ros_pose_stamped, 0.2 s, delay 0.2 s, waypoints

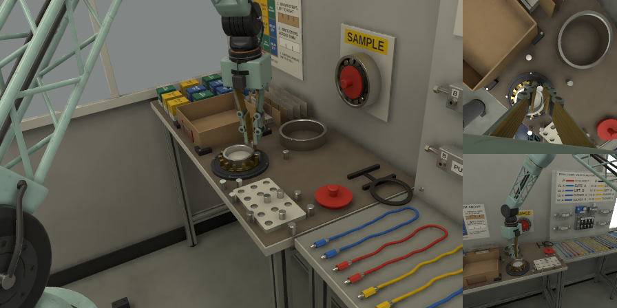R 642 575 76, 0 0 -100, 63 -78 0, 16. Camera 197 -421 646, 30 81 -50, 91 -40 -11
pose: {position: {x: 0.6423, y: 0.5746, z: 0.0763}, orientation: {x: 0.943, y: 0.331, z: -0.003, w: 0.001}}
gripper: {position: 0.0163}

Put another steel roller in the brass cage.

pose: {position: {x: 0.6422, y: 0.5746, z: 0.0683}, orientation: {x: 0.944, y: 0.331, z: 0.001, w: 0.000}}
gripper: {position: 0.0266}
